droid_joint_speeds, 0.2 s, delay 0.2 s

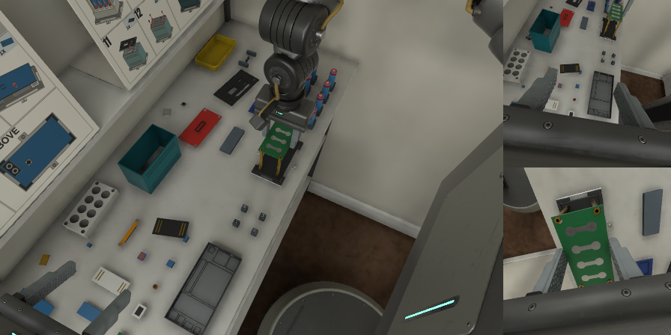R joints 100 30 -121 121 -63 -6 -99, 430 -217 953, 0 0 -100, 99 13 0, 57. L joints 89 71 -94 121 -36 22 -111, 457 231 1109, 13 -81 -57, -99 -16 0, 78. Torso joints 817. Base. Camera 239 205 1585, 27 -43 -86, -83 -56 2

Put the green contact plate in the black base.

[-0.06, -0.02, -0.01, -0.03, 0.02, -0.05, -0.01, 0.56, 0.00, 0.00, 0.00, 0.00, 0.00, 0.00, 0.00, 0.29, 0.000, 0.000, 0.000, 0.00]
